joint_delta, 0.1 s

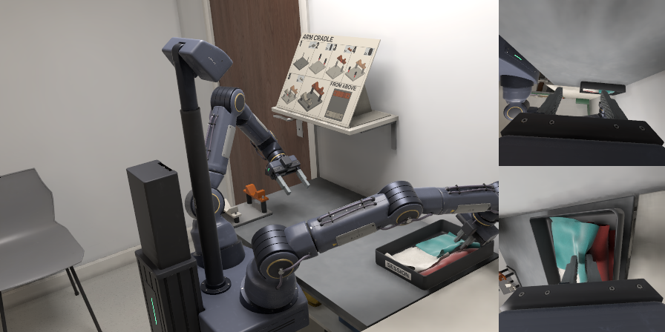R joints 21 65 10 30 3 89 -17, 645 -309 53, 0 54 -84, 0 -84 -54, 16. L joints -9 30 -43 101 48 84 39, 426 209 139, 0 -81 -59, 100 0 0, 71. Torso joints 430. Base. Camera -580 -1269 913, 46 82 -35, 85 -52 -11

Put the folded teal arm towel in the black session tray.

R497491495487495518502500 L500492497502493504502500 B500500500
